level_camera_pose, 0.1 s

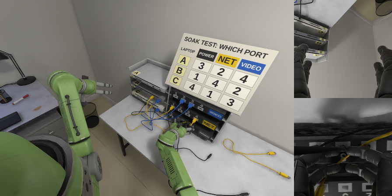R 244 664 509, 62 32 72, -76 0 65, 9, tips 18 -12 130, 18 13 130, -18 12 130, -18 -14 130. L -273 424 555, 7 66 74, -100 0 9, 126, tips 19 74 147, 18 -74 147, -18 -74 147, -18 74 147. Base. Head 25 41. Camera 1535, 0 66 75, 100 0 0
R561666377562532572424500565009t500500500i500500500m500500500r500500500 L432606389507566574400500509126t500500500i500500500m500500500r500500500 B500500500 E500500

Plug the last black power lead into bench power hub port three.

R561666377561532572424500565010t500499500r500500501 Lt500499500m500501500 E499500
